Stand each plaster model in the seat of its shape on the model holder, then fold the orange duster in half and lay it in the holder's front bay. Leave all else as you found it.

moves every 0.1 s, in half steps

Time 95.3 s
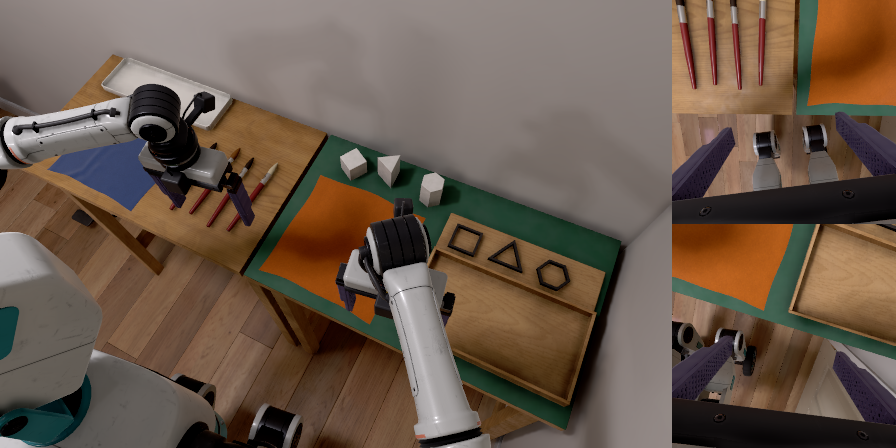C562 R509695312500600500594500467128e519638238 L433692363500600500594500467128e359636355

hold
B505500498
B518500492
B533500485
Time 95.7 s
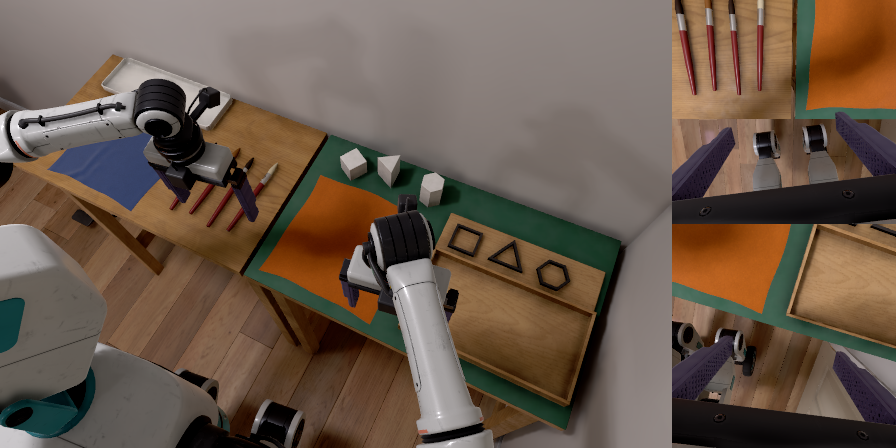C562 R512694314500600500594500465128e520638240 L436691367500600500594500465128e361636358

B545499479
B551499477
B549499478
B541499481
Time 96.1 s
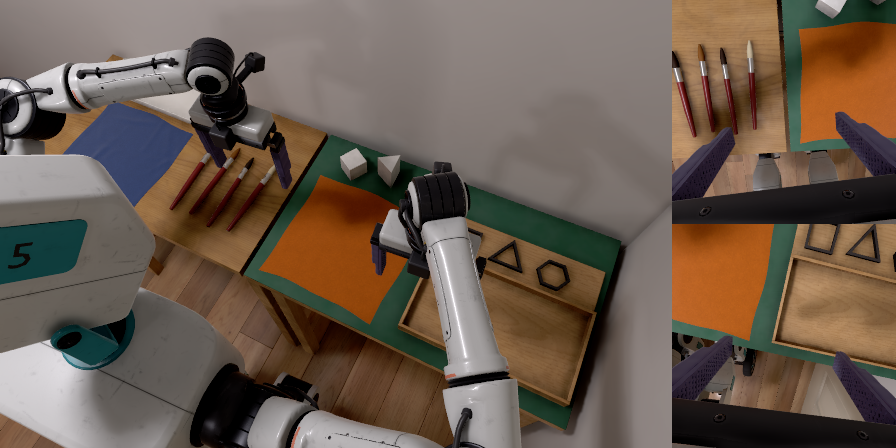C562 R522695326500600500591500460128e526638251 L449692383500600500592500460128e375636380

B527499487
B510500495
hold
hold
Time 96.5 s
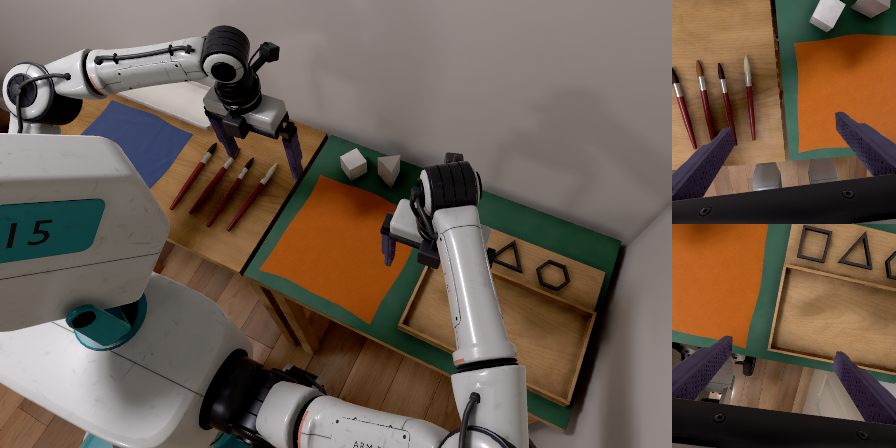C562 R525695329500600500591500458128e528638255 L454692388500600500591500458128e380636387

hold
hold
hold
hold
L485510505504514498488
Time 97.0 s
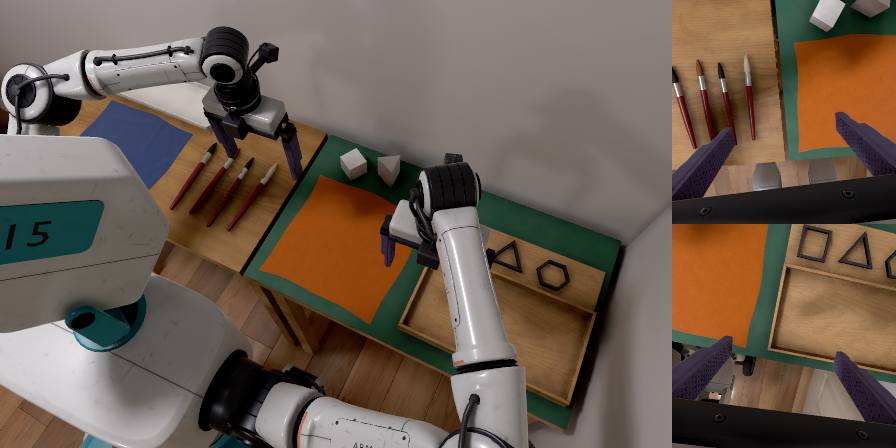C562 R525695329500600500591500458128e528638254 L454692388500600500591500458128e380636386

L471518509507528497476
L466520512508532494500
L465520510508532494464
L465522510508532494500
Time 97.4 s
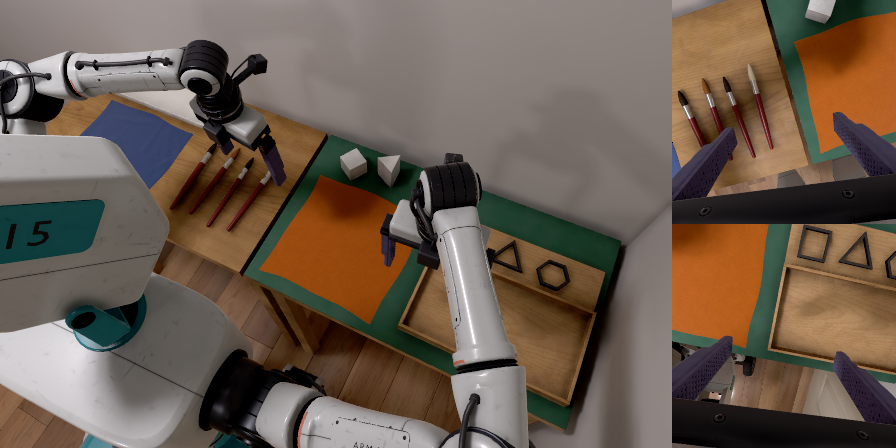C562 R525695329500600500591500458128e528638254 L447696390505600506578500438111e369638391

L468522511508532494469
L468520511505532493500e446512513
L467520509505530493488
L467520509505530493500
